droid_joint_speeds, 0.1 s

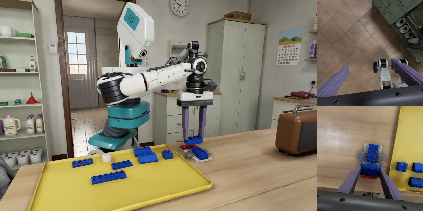R joints 91 58 -76 95 92 -105 89, 476 -333 70, 0 0 -100, -78 -62 0, 57. L joints 132 60 -97 106 -61 112 -121, 368 300 218, 0 -1 -100, 15 -99 1, 128. Torso joints 278. Base. Camera 570 -1047 315, -31 93 -18, 95 31 1

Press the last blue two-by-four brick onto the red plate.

[-0.01, 0.00, 0.00, 0.01, -0.01, 0.01, 0.01, 0.63, 0.00, 0.00, 0.00, 0.00, 0.00, 0.00, 0.00, 0.00, 0.000, 0.000, 0.000, 0.00]
